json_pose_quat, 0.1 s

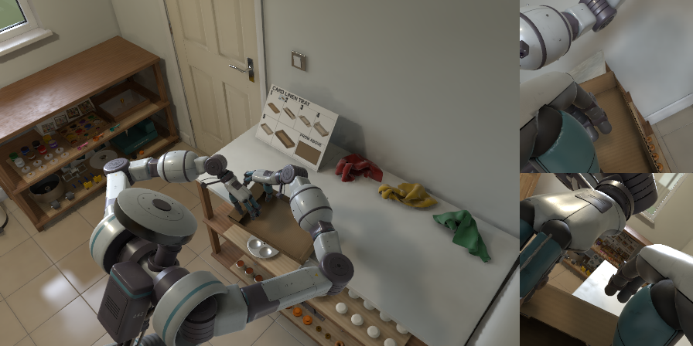R 698 174 891, -7 32 -95, -21 92 32, 98, tips 22 -1 153, 30 117 155, 6 118 154. L 592 128 868, 3 -29 -96, -11 95 -29, 58, tips 23 -18 153, 30 -96 155, 6 -96 154. Base. Camera -144 -809 2293, 47 53 -71, 71 -70 -6
{"right": {"position": [0.698, 0.174, 0.891], "rotation": [0.016, 0.108, -0.981, -0.163], "gripper": 0.098, "thumb": [0.022, -0.001, 0.153], "index": [0.030, 0.117, 0.155], "middle": [0.006, 0.118, 0.154]}, "left": {"position": [0.592, 0.128, 0.868], "rotation": [0.007, -0.059, 0.988, -0.146], "gripper": 0.058, "thumb": [0.023, -0.018, 0.153], "index": [0.030, -0.096, 0.155], "middle": [0.006, -0.096, 0.154]}, "base": [0.000, 0.000, 0.000]}

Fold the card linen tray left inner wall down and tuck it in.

{"right": {"position": [0.700, 0.182, 0.893], "rotation": [0.011, 0.126, -0.989, -0.082], "gripper": 0.086, "thumb": [0.022, 0.006, 0.153], "index": [0.030, 0.108, 0.155], "middle": [0.006, 0.111, 0.154]}, "left": {"position": [0.592, 0.128, 0.867], "rotation": [0.007, -0.058, 0.987, -0.147], "gripper": 0.059, "thumb": [0.020, -0.017, 0.153], "middle": [0.006, -0.097, 0.154]}}
